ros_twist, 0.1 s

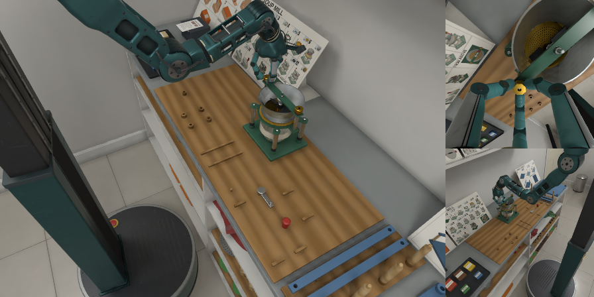R 602 78 220, 0 0 -100, -94 -35 0, 19, tips 0 -19 151, 16 9 151, -15 9 151. Base. Camera 147 -682 864, 24 61 -76, 93 -36 0

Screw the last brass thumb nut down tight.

twist: {linear: {x: 0.000, y: 0.000, z: 0.000}, angular: {x: 0.00, y: 0.00, z: 0.00}}
gripper: {position: 0.021}
thumb: {thumb_x: 0.000, thumb_y: -0.018, thumb_z: 0.002}
index: {index_x: 0.015, index_y: 0.008, index_z: 0.002}
middle: {middle_x: -0.014, middle_y: 0.012, middle_z: 0.002}
cmd_vel: {linear: {x: 0.000, y: 0.000}, angular: {z: 0.00}}
